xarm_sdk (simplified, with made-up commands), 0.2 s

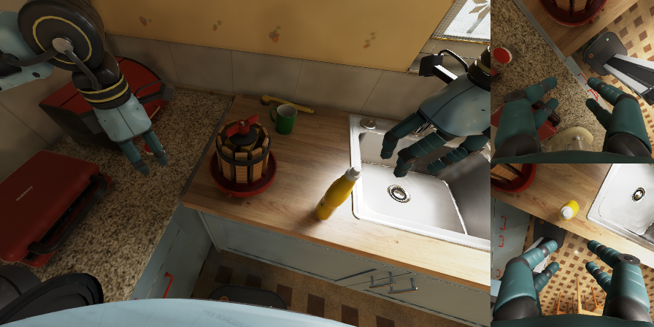R 351 -235 1238, 0 0 -100, 28 -96 0, 42, tips 19 -29 131, 19 29 131, -19 29 131, -19 -29 131. L 349 234 1181, 0 0 -100, -73 -69 0, 42, tips 19 29 131, 19 -29 131, -19 -30 131, -19 30 131. Base. Head 7 53. Camera 126 9 1487, 59 7 -80, 12 -99 0
right.set_servo_cartesian([351.0, -235.2, 1238.2, -179.8, 0.0, 16.1])
right.set_gripper_position(320)
right.move_thumb(18.6, -29.1, 131.0)
right.move_index(18.6, 29.1, 131.0)
right.move_middle(-18.6, 28.9, 130.8)
right.move_ring(-18.6, -29.0, 130.9)
left.set_servo_cartesian([349.3, 234.5, 1180.7, 179.9, 0.0, -46.6])
left.set_gripper_position(322)
left.move_thumb(18.6, 29.3, 131.1)
left.move_index(18.6, -29.3, 130.7)
left.move_middle(-18.6, -29.5, 130.6)
left.move_ring(-18.6, 29.6, 131.0)
base.move(0.0, 0.0, 0.0)
head.move(6.9, 53.4)

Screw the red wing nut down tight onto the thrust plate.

finish()
